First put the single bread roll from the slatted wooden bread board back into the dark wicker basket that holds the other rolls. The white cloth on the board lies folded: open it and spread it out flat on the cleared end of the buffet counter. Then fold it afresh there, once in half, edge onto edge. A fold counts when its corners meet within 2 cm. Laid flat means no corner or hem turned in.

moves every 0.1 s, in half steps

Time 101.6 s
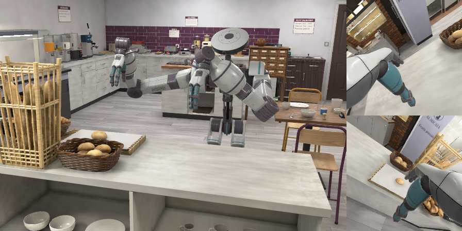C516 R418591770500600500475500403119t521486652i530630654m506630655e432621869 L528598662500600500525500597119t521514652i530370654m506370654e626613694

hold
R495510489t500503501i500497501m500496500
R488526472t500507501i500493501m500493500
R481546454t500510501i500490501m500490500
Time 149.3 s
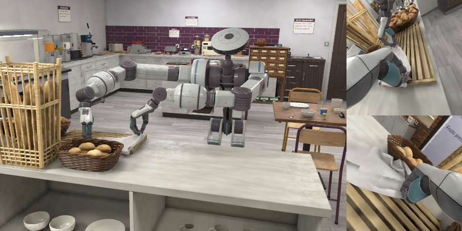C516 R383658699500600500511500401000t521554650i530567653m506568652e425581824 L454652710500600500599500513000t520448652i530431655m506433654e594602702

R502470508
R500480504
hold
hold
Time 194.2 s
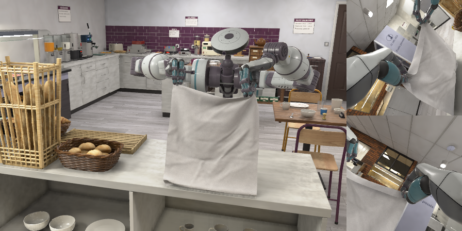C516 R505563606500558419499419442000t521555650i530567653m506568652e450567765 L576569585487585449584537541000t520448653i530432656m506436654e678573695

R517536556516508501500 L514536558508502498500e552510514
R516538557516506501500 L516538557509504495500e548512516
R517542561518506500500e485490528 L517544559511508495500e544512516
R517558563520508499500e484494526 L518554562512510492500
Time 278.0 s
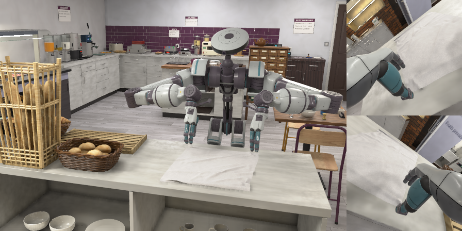C516 R527656695501600503472503404081t521507653i530608655m506609655e439620784 L608656669501600503529497596084t522498654i530395654m506392654e728610724

R508516498t500510500i500489500m500489500 L491514513t500496499i500511500m500511500
Rt500510500i500489500m500489500 Lt500492499i500510500m500511500
Rt500509500i500495500m500489500 Lt500490500i500505500m500510500
Rt500508500i500495500m500495500 Lt500489500i500504500m500505500
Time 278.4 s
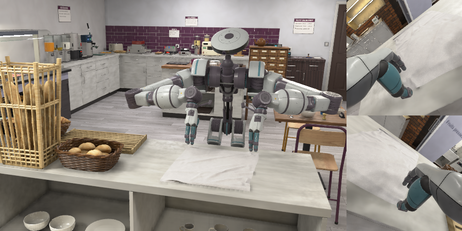C516 R527657695501600504472504404057t521519654i530597655m506595655e440621784 L608657670501600503529497596064t522489653i530405655m506405654e727611723

Rt500502500i500496500m500496500 Lt500489500m500503500
Rt500502500 Lt499500500i500501500m500500501
Lt500496500i500504500m500503500
Rt500508499i500495499m500497499 Lt499500500i500501500m500501500
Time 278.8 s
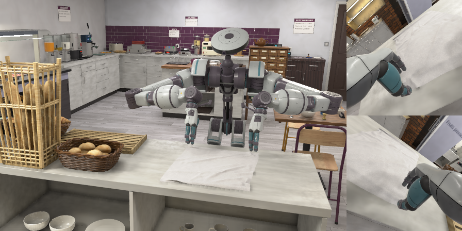C516 R527657695501600504472504404051t521521654i530593655m506593655e440621784 L608657670501600503529497596055t521483653i530408655m506407655e727611723

Rt500502500i500499500m499500500 Lt500495500
R501506502i500501500 L500506500t500498500
R500522504500498500500e497502508 L502524499t501492499i500504499m500502499
R500538504m500501500e497508511 L501540497t500498500i500499500m500499500
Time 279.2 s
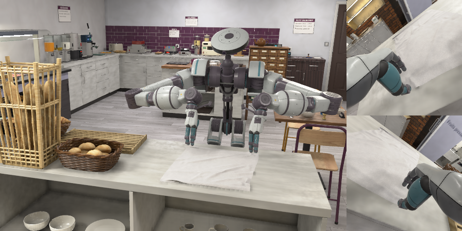C516 R528659695501600504472504404049t521524653i530593654m505593655e440621784 L608659670501600503529497596051t521479653i530408654m506407654e727612724

R500542504498498501500 L503542496t500498500i500498500m500499500
R500538504 L502536499
R499520503500498500500 L502520499i500499500
L500506500
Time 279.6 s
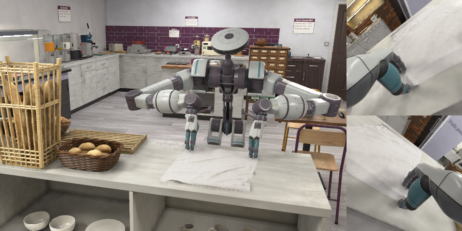C516 R528666696501600503474503404050t521523654i530593654m506593654e440624786 L608666670501600503529497596050t522478653i530407654m506406654e727615725

R500500500
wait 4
R499502498
Li500500501
hold
hold
